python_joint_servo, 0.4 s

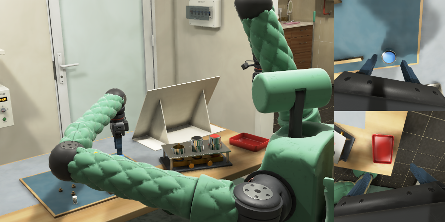R joints 163 -15 119 127 27 60 -79, 399 -559 214, 0 0 -100, 9 -100 0, 110. L joints 100 18 -88 87 98 -95 117, 805 -75 67, 0 0 -100, 74 -68 0, 66. Torso joints 454. Camera -335 1214 737, 55 -79 -29, -83 -56 -3
right.servo_j([2.842, -0.268, 2.071, 2.224, 0.468, 1.047, -1.383])
right.gripper.move(0.110)
left.servo_j([1.737, 0.322, -1.538, 1.527, 1.718, -1.659, 2.043])
left.gripper.move(0.066)
torso.move(0.454)

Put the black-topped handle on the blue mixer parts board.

right.servo_j([2.844, -0.270, 2.070, 2.220, 0.466, 1.053, -1.381])
left.servo_j([1.799, 0.306, -1.509, 1.545, 1.780, -1.703, 2.088])
torso.move(0.451)
